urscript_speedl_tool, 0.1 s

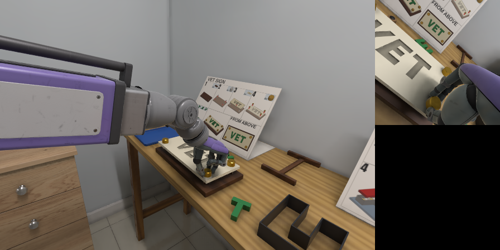R 65 325 482, 0 100 0, 80 0 60, 17, tips 15 31 122, 24 62 122, 7 64 122, -9 30 74, -17 31 65. Base. Camera 391, 1 36 93, 100 -2 0

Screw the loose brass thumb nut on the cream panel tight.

speedl(in_tool([-0.001, 0.001, 0.004, 0.00, -0.01, 0.09]), a=5)
rq_move(250)
set_thumb([-0.001, -0.021, 0.015])
set_index([0.004, 0.013, 0.009])
set_middle([0.000, 0.000, 0.000])
set_ring([0.001, -0.005, -0.017])
set_little([-0.005, -0.005, -0.013])
set_base([0.000, 0.000, 0.00])
